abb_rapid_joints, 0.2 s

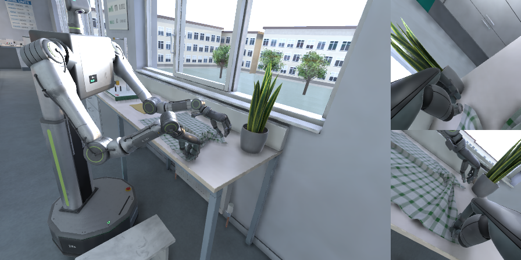R joints 27 11 97 33 -87 -27, 674 -186 867, 4 3 -100, 74 67 5, 0, tips 17 53 146, 25 60 150, 7 58 148, -15 57 144, -33 60 130. L joints 42 -3 68 16 -45 -23, 865 31 908, 45 -12 -89, -76 48 -45, 7, tips 18 -43 148, 25 -70 149, 5 -66 149, -15 -66 145, -33 -68 130. Torso joints 773. Camera 738 -1000 1380, -4 91 -41, 99 8 9
T_ROB_R: MoveAbsJ [27.0,10.6,97.1,33.2,-87.1,-26.6], vmax, fine, tool0;
T_ROB_R: g_MoveTo 0.0;
T_ROB_R: Set_thumb [16.9,52.7,146.4];
T_ROB_R: Set_index [24.8,60.0,149.5];
T_ROB_R: Set_middle [6.6,58.1,148.4];
T_ROB_R: Set_ring [-15.2,57.1,144.3];
T_ROB_R: Set_little [-33.1,60.1,130.0];
T_ROB_L: MoveAbsJ [41.5,-3.4,68.3,15.9,-44.7,-23.1], vmax, fine, tool0;
T_ROB_L: g_MoveTo 7.3;
T_ROB_L: Set_thumb [17.7,-42.5,148.2];
T_ROB_L: Set_index [24.7,-69.5,149.2];
T_ROB_L: Set_middle [4.9,-65.6,149.1];
T_ROB_L: Set_ring [-14.9,-66.1,144.7];
T_ROB_L: Set_little [-32.8,-67.9,129.9];
Set_torso [773.4];

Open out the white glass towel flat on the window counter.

T_ROB_R: MoveAbsJ [26.8,10.6,96.8,33.2,-87.0,-26.7], vmax, fine, tool0;
T_ROB_R: Set_thumb [22.9,87.6,127.4];
T_ROB_R: Set_index [22.7,36.8,138.8];
T_ROB_R: Set_middle [5.6,48.5,143.1];
T_ROB_R: Set_ring [-15.1,56.8,144.2];
T_ROB_R: Set_little [-33.0,60.0,130.1];
T_ROB_L: MoveAbsJ [41.1,-3.6,66.8,16.2,-42.6,-24.1], vmax, fine, tool0;
T_ROB_L: g_MoveTo 0.0;
T_ROB_L: Set_thumb [17.7,-47.5,148.1];
T_ROB_L: Set_index [24.7,-64.5,149.1];
T_ROB_L: Set_middle [4.9,-60.6,149.1];
T_ROB_L: Set_ring [-14.9,-61.1,144.7];
T_ROB_L: Set_little [-32.8,-64.5,129.9];
